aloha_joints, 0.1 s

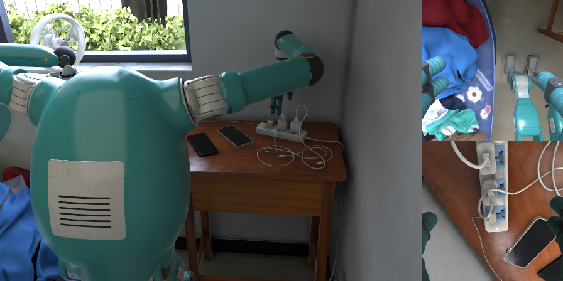R joints 83 79 -58 76 91 -88 -141, 554 -441 882, 0 0 -100, -93 37 0, 120, tips 0 -69 146, 12 67 147, -12 68 147. L joints 96 93 -76 134 -85 78 -26, 369 276 892, 0 0 -100, 1 -100 0, 95, tips 0 57 146, 12 -56 146, -12 -56 146. Torso joints 421. Base. Camera -945 -409 1585, 86 14 -50, 13 -99 -5
[1.679, 1.622, -1.330, 2.335, -1.492, 1.359, -0.460, 0.76, 0.000, 0.057, 0.146, 0.012, -0.056, 0.146, -0.012, -0.056, 0.146, 1.441, 1.376, -1.021, 1.329, 1.595, -1.541, -2.463, 0.95, 0.000, -0.069, 0.146, 0.012, 0.067, 0.147, -0.012, 0.068, 0.147, 0.421, 0.000, 0.000, 0.000]

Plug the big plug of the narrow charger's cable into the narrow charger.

[1.679, 1.622, -1.330, 2.335, -1.492, 1.359, -0.460, 0.76, 0.000, 0.056, 0.146, 0.012, -0.056, 0.146, -0.012, -0.056, 0.146, 1.440, 1.370, -1.022, 1.317, 1.593, -1.539, -2.471, 0.80, 0.000, -0.059, 0.146, 0.012, 0.056, 0.147, -0.012, 0.057, 0.147, 0.421, 0.000, 0.000, 0.000]
